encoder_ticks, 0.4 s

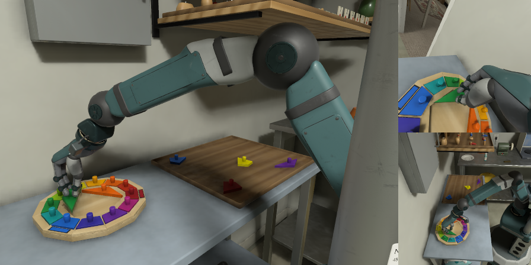R joints -57 25 88 29 1, 393 540 57, 0 1 -100, 56 83 1, 5, tips 16 37 125, 24 56 125, 6 57 126. Torso joints 395. Base. Camera -216 356 367, 94 -20 -28, -20 -98 1
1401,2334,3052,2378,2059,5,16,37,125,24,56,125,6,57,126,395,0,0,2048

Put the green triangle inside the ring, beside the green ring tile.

1396,2339,3059,2365,2012,0,15,42,123,23,55,125,6,53,125,395,0,0,2048
